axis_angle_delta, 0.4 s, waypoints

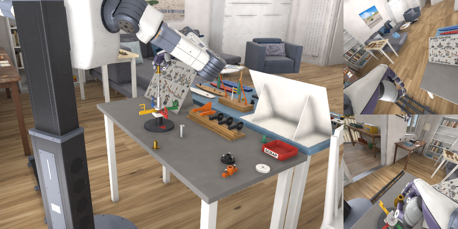R 440 -105 295, -39 13 -91, 25 97 3, 4, tips 18 34 106, 18 59 108, 6 46 63, -10 43 56, -22 41 51. L 419 403 512, 5 -13 -99, -94 -35 0, 0, tips 15 -38 125, 16 -56 126, 6 -44 74, -10 -40 66, -22 -39 59. Base. Camera -752 -812 598, 82 44 -36, 47 -88 0

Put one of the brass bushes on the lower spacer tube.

right position: 0.1 -0.1 -6.3; rotation: -0.04 -0.64 0.77 0.1; gripper: 0.0; thumb: 0.1 0.6 -0.3; index: 0.2 -0.9 -0.4; middle: 0.0 0.0 0.0; ring: 0.0 -0.1 0.0; little: 0.1 -0.1 0.1
left position: -0.1 -0.1 0.1; rotation: 0.90 -0.44 0.01 0.1; gripper: 0.0; thumb: -0.1 0.0 0.0; index: 0.0 0.0 0.0; middle: 0.0 0.0 0.0; ring: 0.0 0.0 -0.1; little: 0.0 0.0 0.0
base: 0.0 0.0 0.0
